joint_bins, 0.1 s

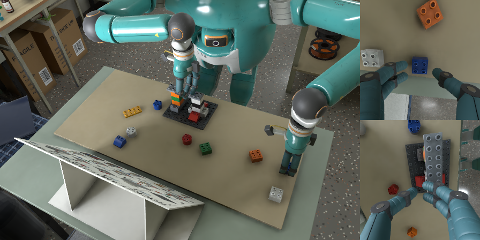R joints 115 39 -63 105 97 -100 -79, 426 9 132, 0 0 -100, -99 16 0, 8, tips 0 -13 146, 12 12 147, -12 12 147. L joints 112 86 -90 97 101 -77 34, 525 355 52, 0 0 -100, -100 0 0, 43, tips 0 31 145, 12 -30 147, -12 -29 147. Torso joints 381. Base. Camera 1056 305 784, -59 -31 -75, -38 92 -8

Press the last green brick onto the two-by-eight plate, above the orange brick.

130 123 126 116 126 128 134 42 128 128 128 128 128 128 128 128 128 128 128 128 128 128 128 128 88 128 128 128 128 128 128 128 128 128 128 128 128 128
